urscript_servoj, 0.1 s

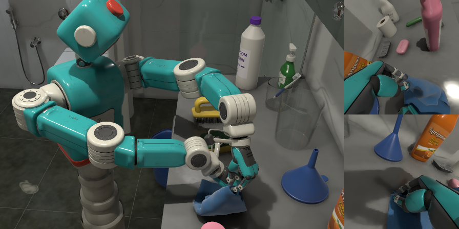R joints 90 -15 -91 40 -103 42 -127, 443 172 16, -13 43 -89, 96 27 -1, 0, tips 10 27 81, 11 37 82, 5 29 42, -6 28 37, -14 28 33. L joints 113 15 -102 40 108 -68 31, 499 76 125, -19 -27 -94, -98 0 20, 0, tips 8 -26 81, 11 -36 82, 4 -30 42, -6 -28 37, -14 -28 34. Torso joints 325. Camera 789 -336 654, -62 53 -58, 65 76 1
servoj([1.5669, -0.2532, -1.5950, 0.7068, -1.7924, 0.7322, -2.2204]) # right
rq_move(255) # right
set_thumb([0.010, 0.027, 0.081]) # right
set_index([0.011, 0.037, 0.082]) # right
set_middle([0.005, 0.029, 0.042]) # right
set_ring([-0.006, 0.028, 0.037]) # right
set_little([-0.014, 0.028, 0.033]) # right
servoj([1.9758, 0.2627, -1.7882, 0.7018, 1.8845, -1.1947, 0.5372]) # left
rq_move(255) # left
set_thumb([0.008, -0.026, 0.081]) # left
set_index([0.011, -0.036, 0.082]) # left
set_middle([0.004, -0.030, 0.042]) # left
set_ring([-0.006, -0.028, 0.037]) # left
set_little([-0.014, -0.028, 0.034]) # left
set_torso([0.325])

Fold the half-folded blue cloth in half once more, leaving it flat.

servoj([1.5570, -0.2761, -1.5872, 0.6566, -1.7774, 0.7250, -2.2587]) # right
set_thumb([0.012, 0.036, 0.077]) # right
set_index([0.013, 0.026, 0.077]) # right
set_middle([0.004, 0.029, 0.042]) # right
set_ring([-0.006, 0.029, 0.037]) # right
set_little([-0.014, 0.027, 0.034]) # right
servoj([1.9694, 0.2638, -1.7878, 0.6996, 1.8822, -1.1891, 0.5331]) # left
set_thumb([0.012, -0.039, 0.076]) # left
set_index([0.012, -0.026, 0.077]) # left
